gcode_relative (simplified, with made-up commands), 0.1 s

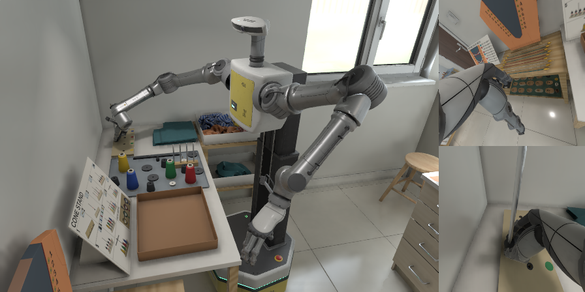R 640 -618 42, 41 -23 -88, -50 -86 -1, 19, tips 15 32 134, 25 68 135, 6 66 135, -11 44 64. L 378 618 213, 0 0 -100, -92 -40 0, 104, tips 9 10 133, 25 -112 135, 6 -113 135, -11 -113 131. Base. Camera 784 1188 948, -37 -79 -49, -91 42 2

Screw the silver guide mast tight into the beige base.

T1 G91 G1 X0.4 Y0.6 Z0.0 A0.1 B-0.1 C-7.4 S4.7
T1 M100 (ring) 0.0 0.2 -1.8
T2 G91 G1 X0.0 Y0.3 Z-0.2
